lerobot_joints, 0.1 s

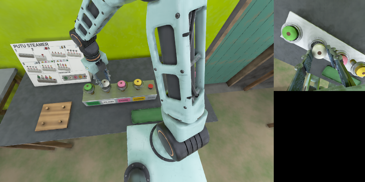R joints -21 25 23 111 -14 47 5, 370 288 1001, 0 -1 -100, 73 -68 0, 44. Torso joints 411. Base. Head -4 60. Camera -14 130 1530, 50 -4 -87, -8 -100 0
{"j1.pos": -21.1, "j2.pos": 25.1, "j3.pos": 23.3, "j4.pos": 111.3, "j5.pos": -13.6, "j6.pos": 46.8, "j7.pos": 5.1, "grip.pos": 32, "t1.pos": 410.9, "forward.pos": 0.0, "left.pos": 0.0, "turn_left.pos": 0.0, "pan.pos": -4.5, "tilt.pos": 60.2}

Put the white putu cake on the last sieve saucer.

{"j1.pos": -21.9, "j2.pos": 26.3, "j3.pos": 23.0, "j4.pos": 111.7, "j5.pos": -14.2, "j6.pos": 44.7, "j7.pos": 6.1, "grip.pos": 30, "t1.pos": 411.0, "forward.pos": 0.1, "left.pos": 0.3, "turn_left.pos": 0.0, "pan.pos": -4.4, "tilt.pos": 60.2}
